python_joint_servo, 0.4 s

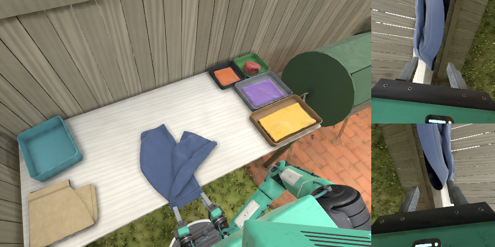R joints 25 26 -117 97 -58 -96 30, 324 -85 -2, 97 7 -24, 24 0 97, 62. L joints 25 24 -116 96 -58 -96 29, 325 68 -2, 97 -7 -24, -24 -1 -97, 62. Torso joints 806. Base. Camera 180 113 1067, 47 -25 -85, -44 -90 2
right.servo_j([0.443, 0.449, -2.039, 1.690, -1.011, -1.681, 0.523])
right.gripper.move(0.062)
left.servo_j([0.430, 0.416, -2.018, 1.671, -1.011, -1.679, 0.510])
left.gripper.move(0.062)
torso.move(0.806)
base.move(0.000, 0.000, 0.000)

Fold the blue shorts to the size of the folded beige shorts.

right.servo_j([0.471, 0.419, -2.013, 1.601, -1.056, -1.667, 0.555])
right.gripper.move(0.044)
left.servo_j([0.473, 0.398, -2.009, 1.590, -1.049, -1.670, 0.548])
left.gripper.move(0.045)
